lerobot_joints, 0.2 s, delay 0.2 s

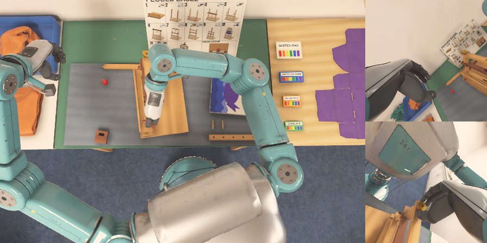R joints 92 13 -66 86 121 -90 -74, 385 37 334, 5 21 -98, -85 52 7, 24, tips 15 27 124, 24 66 125, 7 66 125. L joints 114 37 -62 74 85 -95 13, 561 224 508, 0 0 -100, -91 42 0, 33, tips 15 -23 125, 24 -70 125, 7 -71 126. Torso joints 331. Base. Camera 188 13 1154, 16 -7 -98, -38 -93 0
{"right_j1.pos": 91.7, "right_j2.pos": 12.9, "right_j3.pos": -66.4, "right_j4.pos": 85.7, "right_j5.pos": 120.6, "right_j6.pos": -89.9, "right_j7.pos": -74.1, "right_grip.pos": 25, "right_thumb_x.pos": 15.2, "right_thumb_y.pos": 27.5, "right_thumb_z.pos": 124.0, "right_index_x.pos": 24.0, "right_index_y.pos": 66.2, "right_index_z.pos": 125.3, "right_middle_x.pos": 6.6, "right_middle_y.pos": 66.1, "right_middle_z.pos": 124.8, "left_j1.pos": 113.8, "left_j2.pos": 37.1, "left_j3.pos": -62.2, "left_j4.pos": 74.3, "left_j5.pos": 84.5, "left_j6.pos": -94.8, "left_j7.pos": 13.3, "left_grip.pos": 34, "left_thumb_x.pos": 15.5, "left_thumb_y.pos": -22.9, "left_thumb_z.pos": 124.6, "left_index_x.pos": 23.8, "left_index_y.pos": -70.1, "left_index_z.pos": 125.2, "left_middle_x.pos": 6.8, "left_middle_y.pos": -71.0, "left_middle_z.pos": 125.7, "t1.pos": 331.0, "forward.pos": 0.0, "left.pos": 0.0, "turn_left.pos": 0.0}

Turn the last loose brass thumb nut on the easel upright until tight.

{"right_j1.pos": 92.0, "right_j2.pos": 12.1, "right_j3.pos": -66.5, "right_j4.pos": 84.9, "right_j5.pos": 120.5, "right_j6.pos": -91.3, "right_j7.pos": -75.5, "right_grip.pos": 20, "right_thumb_x.pos": 15.6, "right_thumb_y.pos": 31.6, "right_thumb_z.pos": 123.4, "right_index_x.pos": 23.1, "right_index_y.pos": 62.0, "right_index_z.pos": 125.2, "right_middle_x.pos": 6.6, "right_middle_y.pos": 60.4, "right_middle_z.pos": 125.1, "left_j1.pos": 113.8, "left_j2.pos": 37.1, "left_j3.pos": -62.2, "left_j4.pos": 74.3, "left_j5.pos": 84.5, "left_j6.pos": -94.8, "left_j7.pos": 13.3, "left_grip.pos": 35, "left_thumb_x.pos": 15.6, "left_thumb_y.pos": -23.4, "left_thumb_z.pos": 124.7, "left_index_x.pos": 23.8, "left_index_y.pos": -70.8, "left_index_z.pos": 125.1, "left_middle_x.pos": 6.8, "left_middle_y.pos": -70.9, "left_middle_z.pos": 125.7, "t1.pos": 331.0, "forward.pos": -0.1, "left.pos": -0.2, "turn_left.pos": 0.0}
